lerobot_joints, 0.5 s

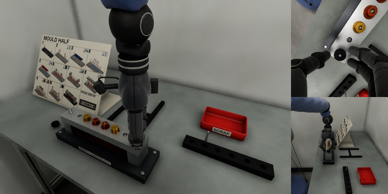R joints 127 48 -119 131 -74 17 139, 580 -252 127, 0 0 -100, 86 51 0, 39, tips 0 -32 177, 15 29 178, -15 29 178. Torso joints 606. Base. Camera 319 -420 435, 74 40 -54, 47 -88 -1
{"j1.pos": 126.9, "j2.pos": 47.8, "j3.pos": -119.5, "j4.pos": 131.1, "j5.pos": -74.0, "j6.pos": 17.0, "j7.pos": 138.7, "grip.pos": 25, "thumb_x.pos": 0.0, "thumb_y.pos": -31.8, "thumb_z.pos": 176.8, "index_x.pos": 15.2, "index_y.pos": 29.1, "index_z.pos": 177.9, "middle_x.pos": -15.2, "middle_y.pos": 29.4, "middle_z.pos": 178.1, "t1.pos": 606.2, "forward.pos": 0.0, "left.pos": 0.0, "turn_left.pos": 0.0}

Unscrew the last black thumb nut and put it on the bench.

{"j1.pos": 126.6, "j2.pos": 47.9, "j3.pos": -119.1, "j4.pos": 131.2, "j5.pos": -74.0, "j6.pos": 17.0, "j7.pos": 156.0, "grip.pos": 3, "thumb_x.pos": 0.0, "thumb_y.pos": -21.5, "thumb_z.pos": 176.0, "index_x.pos": 15.2, "index_y.pos": 21.5, "index_z.pos": 177.1, "middle_x.pos": -15.2, "middle_y.pos": 20.5, "middle_z.pos": 177.3, "t1.pos": 605.7, "forward.pos": 0.0, "left.pos": 0.0, "turn_left.pos": 0.0}
